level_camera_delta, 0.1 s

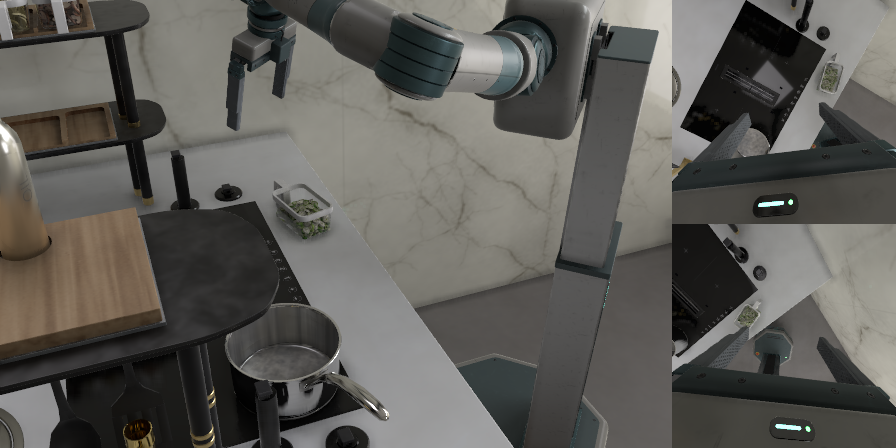R -101 447 1798, 0 100 0, 42 0 91, 128. L -158 535 1246, -19 96 23, 54 -9 84, 128. Camera 999, -1 54 84, 100 2 0

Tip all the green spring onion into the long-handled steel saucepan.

R500500501500500500500 L516561530515514513500
